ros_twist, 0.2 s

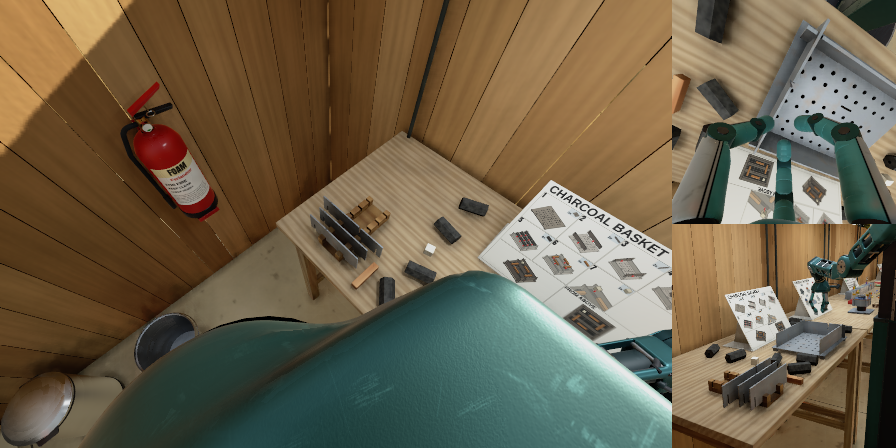R -289 -442 162, 1 0 -100, 100 -3 1, 28, tips 0 -22 153, 20 11 152, -19 11 152. Base. Camera 80 -46 850, 38 -35 -86, -67 -74 0

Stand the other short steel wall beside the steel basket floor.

twist: {linear: {x: 0.031, y: -0.038, z: -0.013}, angular: {x: -0.27, y: -0.04, z: -0.24}}
gripper: {position: 0.028}
thumb: {thumb_x: 0.000, thumb_y: 0.000, thumb_z: 0.000}
index: {index_x: 0.000, index_y: 0.000, index_z: 0.000}
middle: {middle_x: 0.000, middle_y: 0.000, middle_z: 0.000}
cmd_vel: {linear: {x: 0.000, y: 0.000}, angular: {z: 0.00}}
